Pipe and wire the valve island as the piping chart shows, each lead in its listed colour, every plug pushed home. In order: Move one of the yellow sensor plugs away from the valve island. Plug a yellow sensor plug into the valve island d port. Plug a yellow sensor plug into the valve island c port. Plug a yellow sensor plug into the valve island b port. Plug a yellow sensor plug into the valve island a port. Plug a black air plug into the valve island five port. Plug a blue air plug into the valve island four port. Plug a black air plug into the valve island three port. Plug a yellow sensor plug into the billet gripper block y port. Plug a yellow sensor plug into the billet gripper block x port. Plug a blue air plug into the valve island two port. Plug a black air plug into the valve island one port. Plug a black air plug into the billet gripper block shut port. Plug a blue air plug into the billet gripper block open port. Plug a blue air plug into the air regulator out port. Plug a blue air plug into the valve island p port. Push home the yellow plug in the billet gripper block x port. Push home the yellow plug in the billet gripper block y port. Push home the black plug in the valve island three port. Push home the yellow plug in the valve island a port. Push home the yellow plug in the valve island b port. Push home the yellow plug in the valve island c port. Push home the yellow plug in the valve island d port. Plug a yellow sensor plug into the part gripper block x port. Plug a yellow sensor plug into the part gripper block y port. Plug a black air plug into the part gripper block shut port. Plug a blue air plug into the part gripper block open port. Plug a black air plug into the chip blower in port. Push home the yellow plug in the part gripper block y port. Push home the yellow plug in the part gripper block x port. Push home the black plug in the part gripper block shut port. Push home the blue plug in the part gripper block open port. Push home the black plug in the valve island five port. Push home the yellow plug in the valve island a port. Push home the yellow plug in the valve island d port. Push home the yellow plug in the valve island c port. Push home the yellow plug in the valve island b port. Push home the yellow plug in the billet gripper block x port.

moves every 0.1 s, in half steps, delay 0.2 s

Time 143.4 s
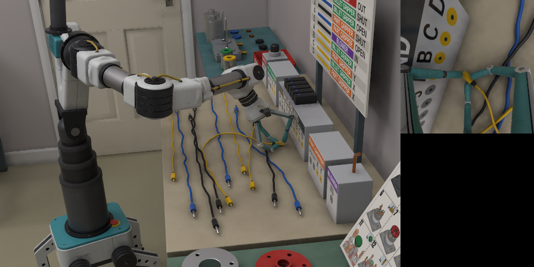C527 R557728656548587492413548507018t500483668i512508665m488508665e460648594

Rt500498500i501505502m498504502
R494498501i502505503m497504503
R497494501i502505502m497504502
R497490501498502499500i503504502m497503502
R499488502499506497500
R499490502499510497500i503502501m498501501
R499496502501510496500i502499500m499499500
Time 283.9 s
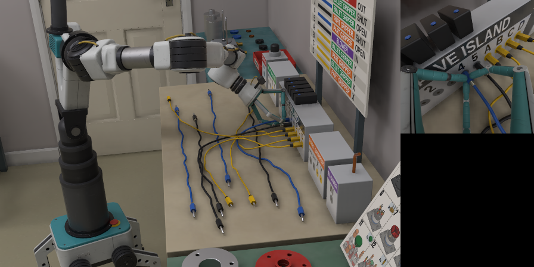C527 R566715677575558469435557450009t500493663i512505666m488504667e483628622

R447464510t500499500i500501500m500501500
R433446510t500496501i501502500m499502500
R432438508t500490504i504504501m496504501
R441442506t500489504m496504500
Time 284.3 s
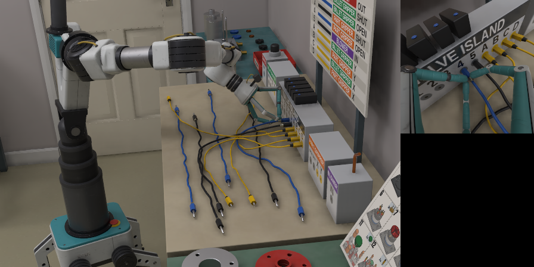C527 R561713678575558469435557450011t500494661i514506666m487505667e482627621

R459458504t500491504m497503500
R478476504m499502500
hold
Rt500499501
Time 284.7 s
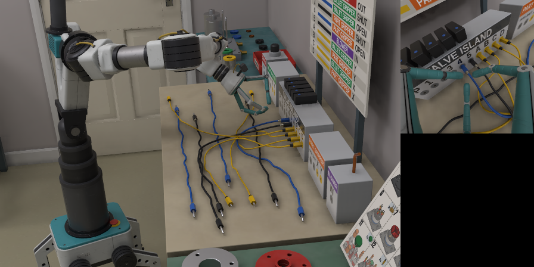C527 R551703679575558469435557450025t500482666i517509667m483509667e479625617

hold
R497498501
Re498498499
hold
hold
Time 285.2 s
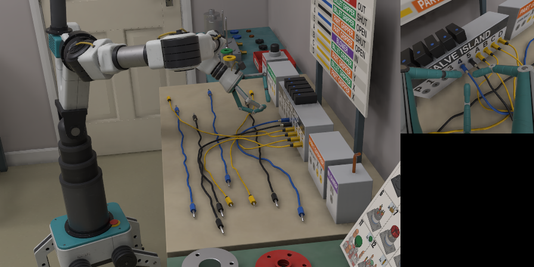C527 R550702679575558468435557450027t500480667i517509667m483510668e479624617

hold
R496498507502496501500t500498500i501501500m499501500
R494498513503492502500
R493500522504484505500m499501500
R490502529506478506500
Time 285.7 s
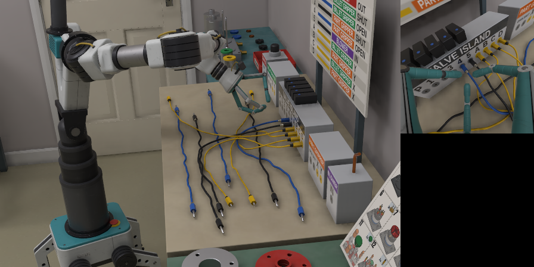C527 R550703679575559469435557450027t500480668i517510667m483510668e479624617

R489506538508470510500
R486508546511466512500
R484508549512462515500e471510461
R483508551513462513500e471512461
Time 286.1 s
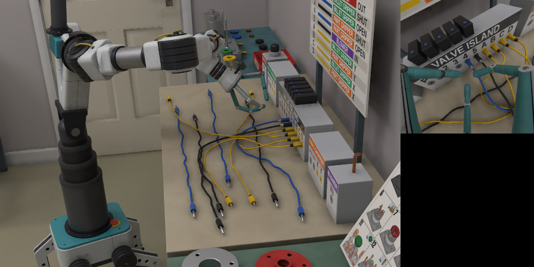C527 R549704685576562480439556444030t500478668i518510667m482511668e477625614

R484506549511462512500
R484508549511462512500
R485508550511460512500
R485508550512460515500e481534471
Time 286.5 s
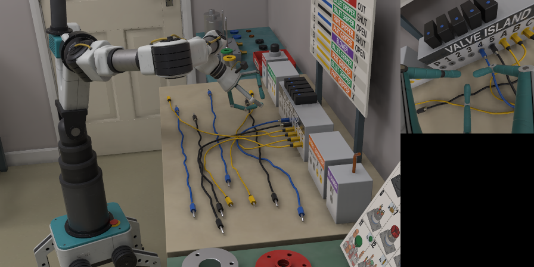C527 R546706695572569500448555435030t500478668i518510667m482511668e472626608

R485508550512462515500e485534476
R485510550509462516500e493528486
R485510550507462514500e499514497
R485510550506460516500e505506503
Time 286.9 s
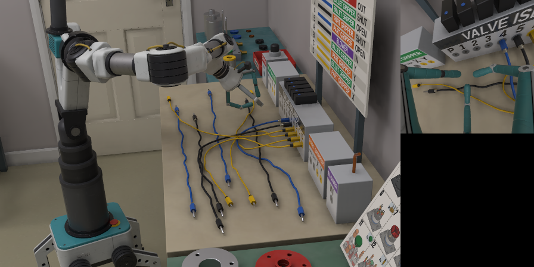C527 R543709705564574521459555428030t500478668i518510667m482511668e470631604

R485510550503462517500
R485512550503462517500
R484514552501462517500
R485514550501462517500
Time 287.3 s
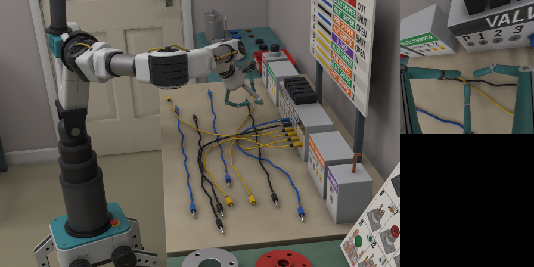C527 R539711715550579536471554421030t500478668i518510667m482511668e471631605

R485512550501460517500
R485512550501460517500
R485514550501462517500
R484514549502462516500
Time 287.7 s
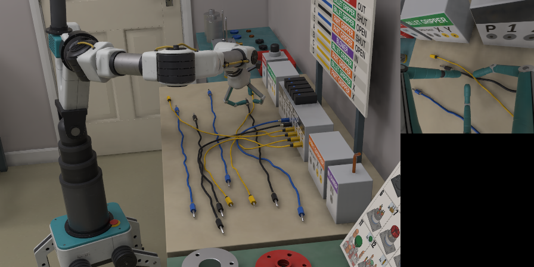C527 R536714724532584545484552416030t500478668i518510667m482511668e476633610

R484512545503466514500
R486508539501470513500
R489504531501478510500
R491502521500486507500
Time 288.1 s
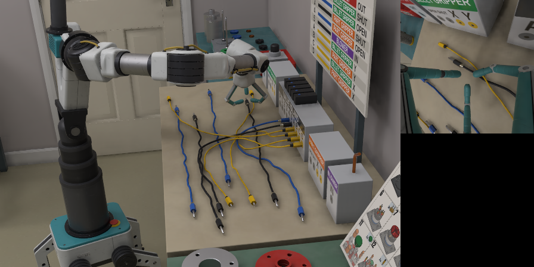C527 R532717733512586550498551414030t500478668i518510667m482511668e481636618

hold
hold
R496498502
hold
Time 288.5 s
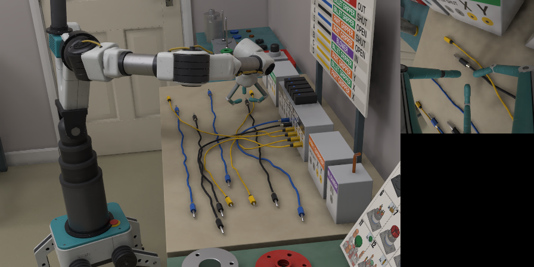C527 R530718737502586551504551414030t500478668i518510667m482511668e485638622

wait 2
R499500509496498499500
R501502520488498499500e519484537
R505508539478498497500e533470570
R508512553471500497500e541460600
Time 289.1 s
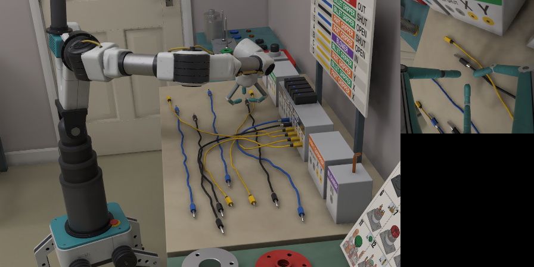C527 R529719738502586551504551414030t500478668i518510667m482511668e485638623

R508516560466500497500e541464614
R505520557468500498500t500503500i498499500m502499500
R505524542475500498500t500503498i497498498m503498498
R501526524485500497500t500502500i498499500m502499500
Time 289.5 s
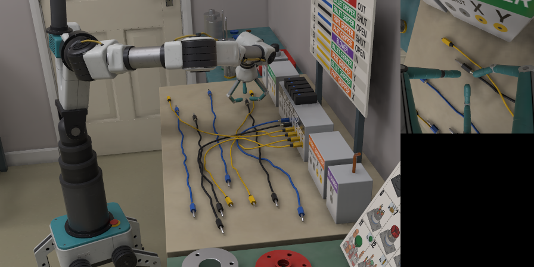C527 R531722744502593538506537407030t500478668i518510667m482511668e491632638

R494524508494500498500t500503499i496498499m504498499
R486518500t500500501i500501501m500500501
R477510499i501501501
R467504499i502501501
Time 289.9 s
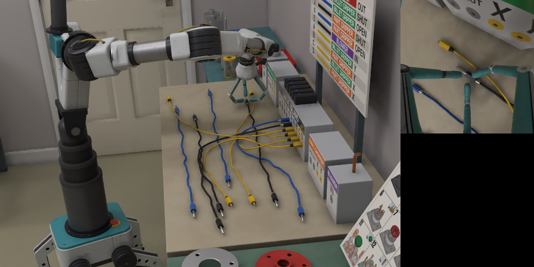C527 R532727749503596527506526404023t500481667i516509667m484509667e494630649

R464500500
R465498498504498501500m499500500
R474498495513494502500
R483500493522488503500
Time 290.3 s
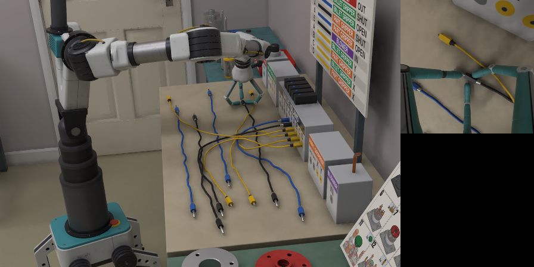C527 R527729749503596527506527404024t500481667i516509668m484509667e494630648

R492500490528486504500
R498500492531484504500
R500502493528486504500
R502504494525488502500
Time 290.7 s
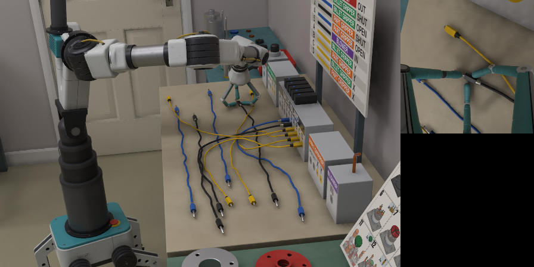C527 R524728748500593537511537408025t500481667i516509668m484509667e492635640

R499506497
R498508499
hold
Ri501502501m500502501
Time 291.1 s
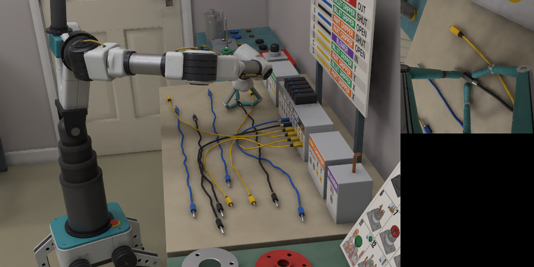C527 R524728748496586550517550415024t500481667i515508667m484508667e490642633

hold
Rm500503502
Ri502503502
Rt500503500i499501501m502501501
Rt500502499i498500500m502500500
Rt500508495i490495495m510496495
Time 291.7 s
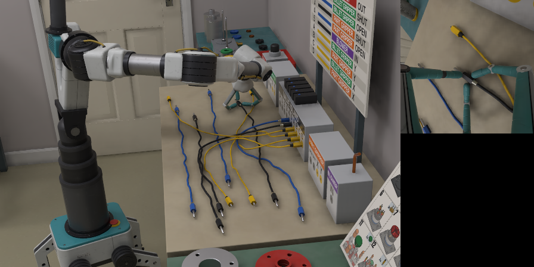C527 R524728748496586550517550415024t500481667i516508667m484508666e490643632

Rt500515491i482490490m517491490
Rt500517490i479489488m520490488
Rt500510495i483492491m516492491
Rt500502502i487496494m512495495
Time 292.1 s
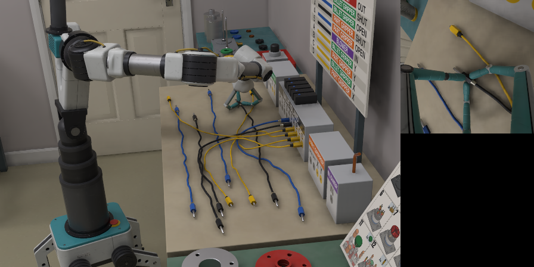C527 R524728748496586551517550415010t500492661i513504665m488505664e490643632

Rt500497506i489498496m509497497
Rt500495507i492499497m507499498
Rt500494507i493500498m506499498
Ri494501498m505500499
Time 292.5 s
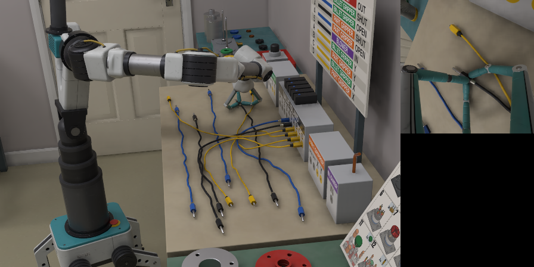C527 R524728748496586551517551415006t500497659i512503667m488504667e490643632

R494504501t500495506i495501498m504500499
R494500501t500495505m503500499
R494496501i496501498m503501499
R494490501t500498503i495500498m504500498
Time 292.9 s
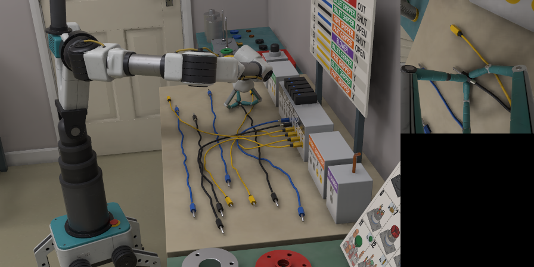C527 R524728748496586551517551416009t500493663i513504668m488505668e490643632

R496482502t500502500i492498496m507498496
R496474502t500504498i491497495m508497495
R496466502t500504497i490497495m509496495e498486496
R496464502e498484496
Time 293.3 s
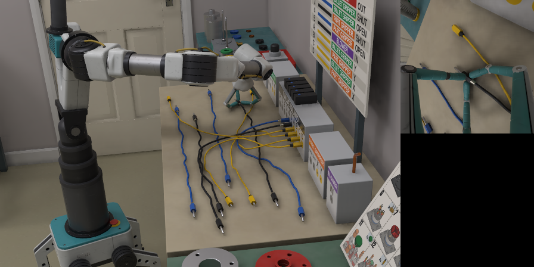C527 R524726748495586551517551415011t500491666i512505668m488505668e490642632

R497468501t500502500m509497496e498488496
R497474501t500501501i491497496e498494496
R497484501t500500501m509498496e500500500
Ri492498496m508498496
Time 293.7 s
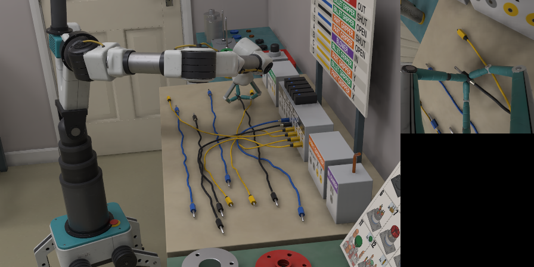C527 R523721748495586551517551415009t500493664i512505668m488505668e489639631

Rt500499501i494499497m507499497
Rt500498501m506500497
Ri495500497m505500497
Rt500498501
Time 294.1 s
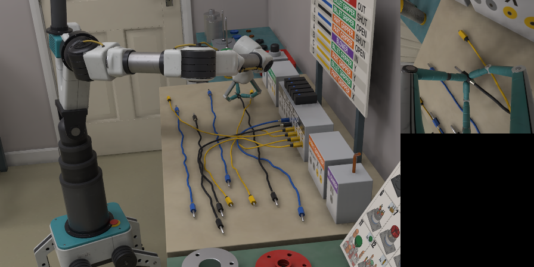C527 R524720748495586551517551415009t500492665i512504668m488505668e489639631

hold
Rt500501500i494498497m506499497
Rt500502499i493498497m507498497
Rt500503498i493497496m508498496
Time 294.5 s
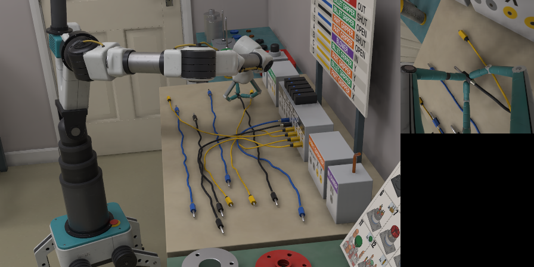C527 R524720748495586551517551415011t500491666i512505668m488505668e489639631

R497496498500502500500
R497496491503506499500t500501500
R499494480503514499500m507498496
R498492470503524499500
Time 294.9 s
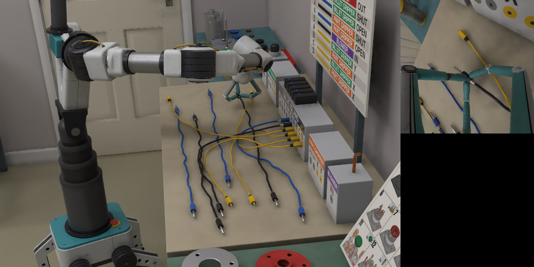C527 R523720748495586551516551415009t500493664i512505668m488505668e489639631

R499490458503532499500
R498488453504536498500m506498497
R498486448506538499500i493499497e460484437
R500486447506540499500t500500501i494499497m505499498e459488439
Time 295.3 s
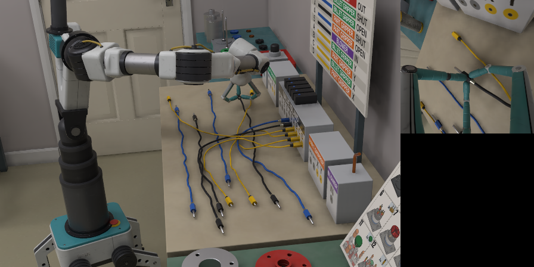C527 R524719742503585552504552415009t500492665i512504668m488505668e486638625

R500486447506540499500e459486443
R498488446503540499500e459492446
R498486446504540501500t500499500i495499497m504499498
R497486447506542499500
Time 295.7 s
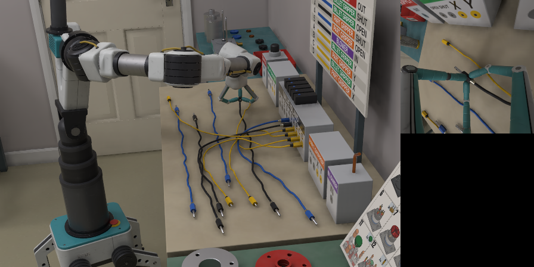C527 R526717733517583553484556418009t500492665i512504668m488505668e479636614

R498488448504542498500i496500498m503500499
R498486448502540497500i495499497m504499498
R502486451498538496500t500501500i494498497m505499498e467508466
R507486454496538492500t500502499m506498497e475510476
